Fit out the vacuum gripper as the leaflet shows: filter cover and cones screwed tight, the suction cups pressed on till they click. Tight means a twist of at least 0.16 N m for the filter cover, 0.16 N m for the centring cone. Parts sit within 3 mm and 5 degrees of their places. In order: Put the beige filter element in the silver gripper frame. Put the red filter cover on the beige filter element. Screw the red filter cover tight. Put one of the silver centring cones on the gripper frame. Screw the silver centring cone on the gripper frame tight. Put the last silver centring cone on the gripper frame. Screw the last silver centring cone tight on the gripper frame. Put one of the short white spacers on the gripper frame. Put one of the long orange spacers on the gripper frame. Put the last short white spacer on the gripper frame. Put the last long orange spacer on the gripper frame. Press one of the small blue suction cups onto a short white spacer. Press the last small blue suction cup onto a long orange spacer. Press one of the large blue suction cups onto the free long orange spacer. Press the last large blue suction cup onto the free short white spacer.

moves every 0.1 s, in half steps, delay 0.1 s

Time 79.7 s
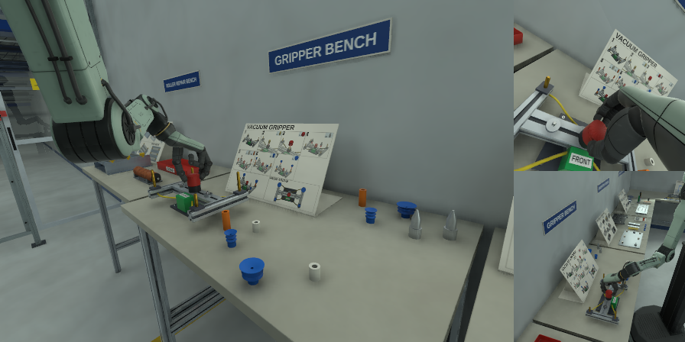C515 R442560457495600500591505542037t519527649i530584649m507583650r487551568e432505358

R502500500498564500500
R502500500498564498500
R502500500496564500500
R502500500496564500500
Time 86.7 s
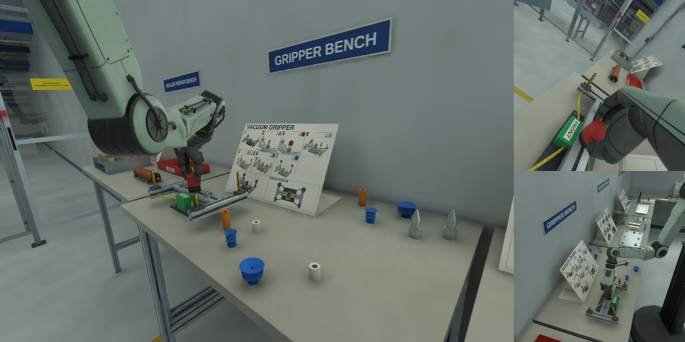C515 R441560461502600495439505579037t520528649i531583650m508583650r487550569e445507353

R500500502502562500500
R500500502502560500500
R500500502500558498500t501522495m500490497
R500500502500558498500
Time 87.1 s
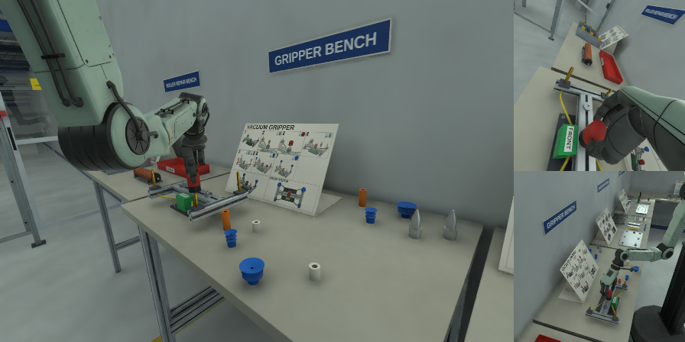C515 R442560461499600495482505598037t519527648i531583650m508583650r487552568e441509345

R500500502502556498500
R500500502502556498500t502521495i499492498
R500500502500556500500
R500500502500558500500t502520496
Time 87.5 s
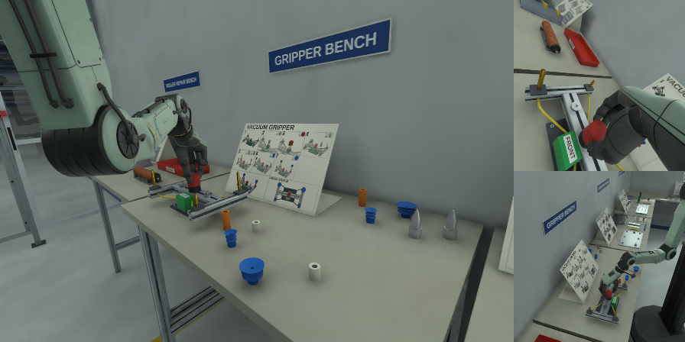C515 R443560459497600496530505595037t519527648i531582650m508583650r487552568e438510343

R500500500500560498500
R500500500498560498500
R500500502498560500500
R500500500500548500500t502519496i499493499m500491497
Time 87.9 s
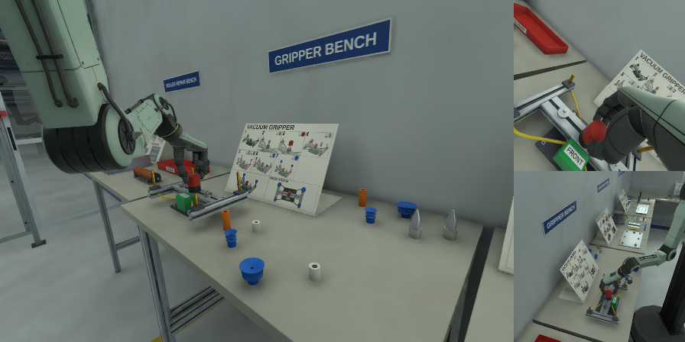C515 R443560458496600497565505575037t519527649i531582650m508583650r487552568e435508349

R502500500500522498500
hold
R502500500498500500500t503518496i499494498
Rt503517496m499492497
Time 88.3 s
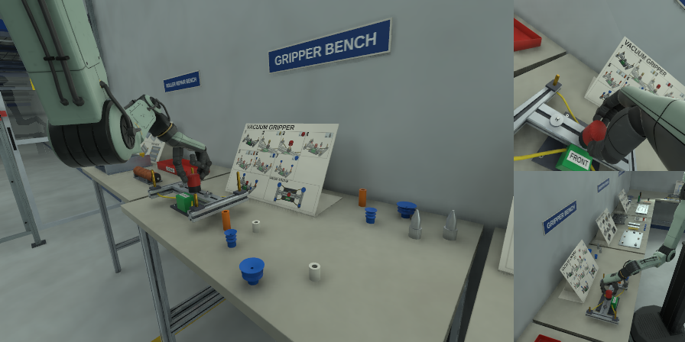C515 R443560458496600499576504564037t518527649i531582650m509583650r487552568e434508351

Rt502516497i499495499
R500500500500510500500t502517497
R500500500500530500500t502520495i499493498m500491497
R502500500498542500500
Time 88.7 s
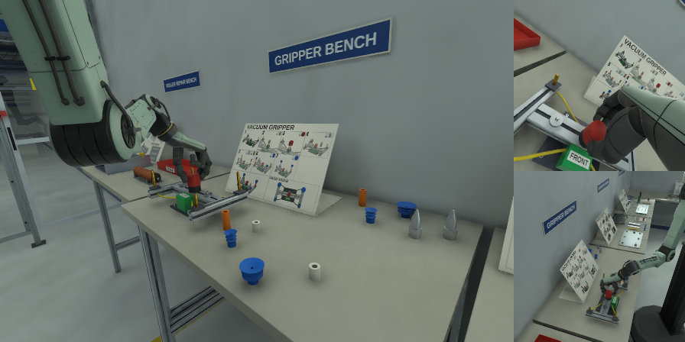C515 R443560458495600499580505559037t519527649i531583650m508583650r487552568e433507354

R502500500498544498500
R502500500500546498500
R502500498500546500500t504522495i498492499m499489497
R502498498498546500500t506523495
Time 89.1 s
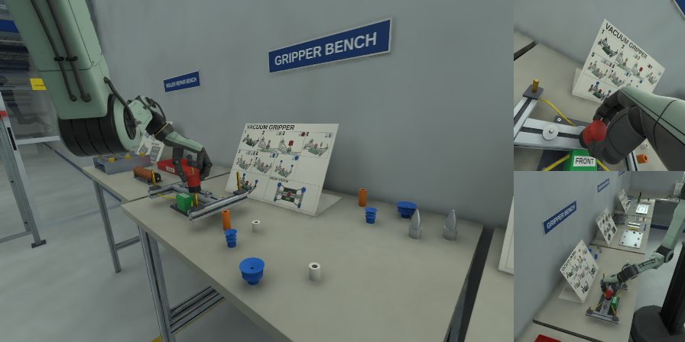C515 R442560457495600501596504528037t517527648i531582649m509584650r487552568e430503363

R502500498498546500500i498492498m499488496
R502500498498546500500t507522495m499489496
R500500498498546500500t507520496i498494498m500490497
R500498500500546500500t508519496
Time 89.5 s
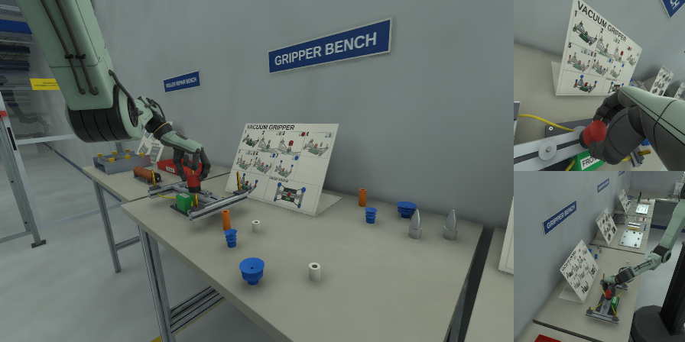C515 R442560456496600502600505494036t515528648i531582650m508583650r487552568e428498374

R502498500500546500500
R502498498498536500500t510518496m499491497
R500496502500518502500t511518497
R502496504500506502500
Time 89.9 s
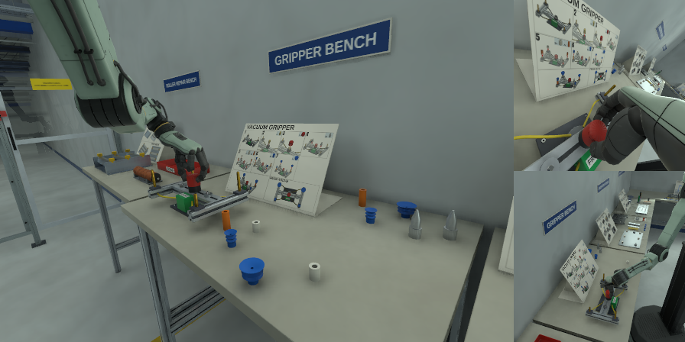C515 R441561455497600503594504467036t514528648i530583649m508582650r487552568e427493381

Rt512518497
R502498504
Rt506509499i499496499m500497499
Rt499500500i500499500m500501500
Rt500499500i500501500
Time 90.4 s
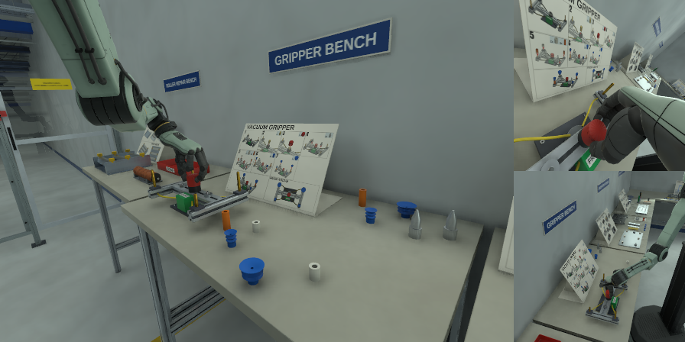C515 R441560455496600503594504466036t514528648i530583650m508582650r487552568e427493381

R502498504500502500500m500501500
Rt501500500i500501500m500501500
Rt501500500i500502500m500501500
R500490502500496500500t502496500i500505500m500505500r500500501
